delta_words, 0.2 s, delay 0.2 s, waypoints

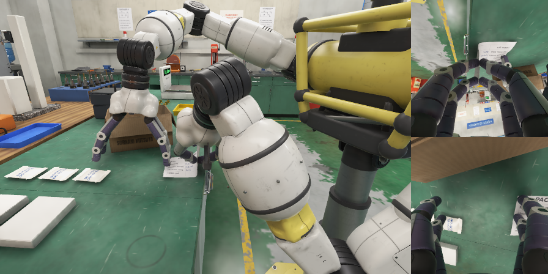R -251 339 692, -13 99 -1, 99 13 11, 202, tips 29 -117 235, 29 117 235, -29 117 235, -29 -116 235. L -25 296 638, -16 70 69, -99 -11 -11, 0, tips 30 11 236, 29 -13 236, -29 -14 236, -29 10 236. Camera 376, 0 36 93, 100 -1 0

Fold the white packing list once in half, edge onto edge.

R left 1 down 2 tipaway 0t500500500i500500500m500500500r500500500 L left 3 up 1 near 1 tipright 1t500482492i500526489m500525488r500476489
